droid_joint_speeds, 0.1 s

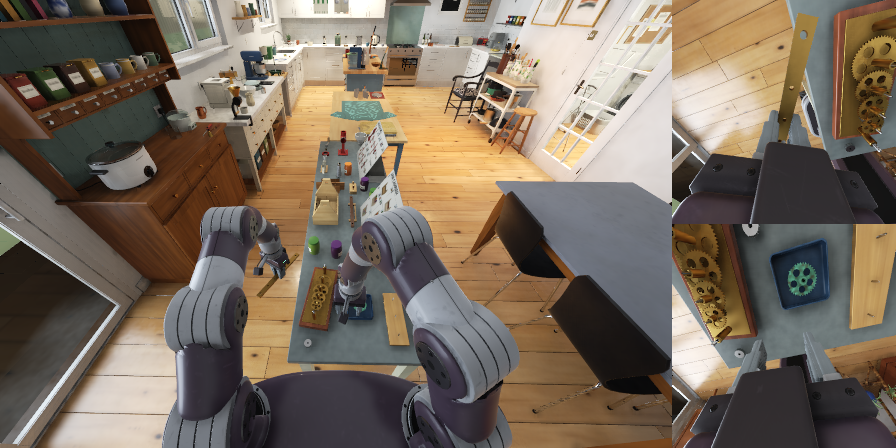R joints -26 25 35 103 0 17 30, 365 -40 133, 0 0 -100, -8 -100 0, 55. L joints 4 45 23 77 0 35 -35, 515 222 123, -1 0 -100, -52 -86 0, 18. Torso joints 809. Base. Camera 26 2 868, 72 0 -70, 0 -100 0

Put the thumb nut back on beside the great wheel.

[0.32, -0.26, 0.18, 0.38, -0.14, -0.31, -0.33, 0.28, -0.26, -0.08, 0.06, 0.11, 0.00, -0.09, 0.61, 0.93, 0.000, 0.000, 0.000, 0.00]
